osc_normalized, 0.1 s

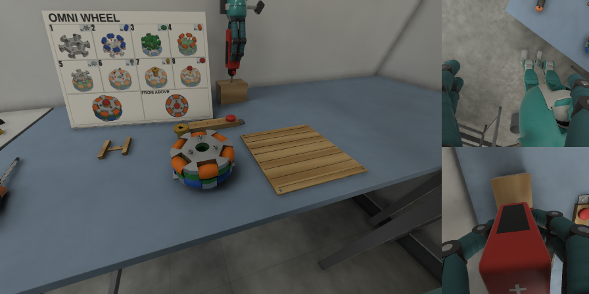R 542 -503 159, 0 0 -100, -84 55 0, 36, tips 0 -27 145, 12 25 146, -12 27 146. L 362 239 451, 0 0 -100, 0 -100 0, 126, tips 0 75 145, 12 -74 147, -12 -74 147. Base. Head -46 41. Camera 168 -61 246, 53 -54 -65, -71 -70 0

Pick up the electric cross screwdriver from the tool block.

[-0.001, 0.000, 0.080, 0.000, 0.000, 0.000, 0.67, 0.000, 0.000, 0.000, 0.000, 0.000, 0.000, 0.000, 0.000, 0.000, 0.000, 0.000, 0.000, 0.000, 0.000, 0.000, -1.00, 0.000, 0.000, 0.000, 0.000, 0.000, 0.000, 0.000, 0.000, 0.000, 0.000, 0.000, 0.000, 0.000, 0.000]
